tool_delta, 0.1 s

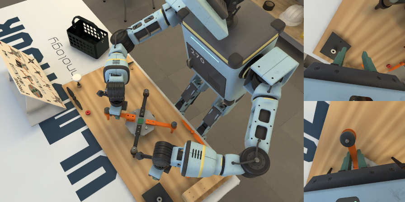R -89 1093 627, 0 100 -1, 16 1 99, 17. L 101 1071 343, 1 100 0, 44 -1 90, 48. Base. Camera 1946, 6 83 55, 100 -7 0

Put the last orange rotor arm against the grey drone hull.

R499500504500499500483 L466450505501500534500 B500500500
